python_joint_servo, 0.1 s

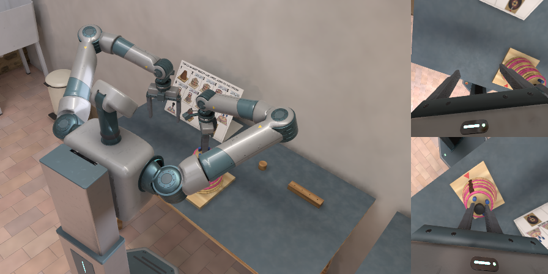R joints 115 36 -106 129 -74 77 137, 446 -133 217, 0 0 -100, 75 66 0, 30. L joints 119 32 -107 120 -69 77 104, 484 114 248, 0 0 -100, 36 -93 0, 120. Torso joints 679. Base. Camera -625 -791 1410, 64 39 -67, 55 -83 4
right.servo_j([2.013, 0.623, -1.842, 2.253, -1.290, 1.344, 2.399])
right.gripper.move(0.030)
left.servo_j([2.076, 0.554, -1.865, 2.101, -1.205, 1.352, 1.813])
left.gripper.move(0.120)
torso.move(0.679)
base.move(0.000, 0.000, 0.000)

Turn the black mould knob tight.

right.servo_j([2.033, 0.614, -1.866, 2.250, -1.286, 1.332, 2.569])
right.gripper.move(0.044)
left.servo_j([2.077, 0.554, -1.864, 2.099, -1.203, 1.353, 1.812])
